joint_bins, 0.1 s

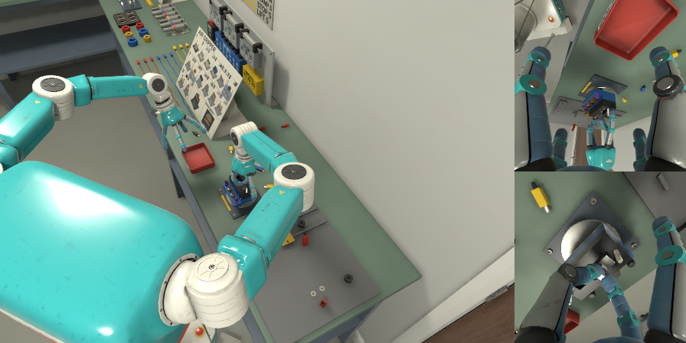R joints 77 26 -84 65 89 -76 -87, 519 -112 107, -6 -1 -100, -77 64 4, 1, tips 0 -6 122, 75 0 122, 0 8 122, -76 0 122. L joints 80 36 -87 57 -58 65 60, 567 137 168, -8 -44 -90, 81 49 -32, 126, tips 0 73 123, 73 0 123, 0 -73 123, -73 0 123. Torso joints 587. Base. Camera -145 -409 1057, 59 22 -77, 39 -92 3

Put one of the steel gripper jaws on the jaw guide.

128 128 128 127 128 128 128 0 128 128 128 128 128 128 128 128 128 128 128 128 128 128 128 128 128 128 128 255 128 128 128 128 128 128 128 128 128 128 128 128 128 128 128 128
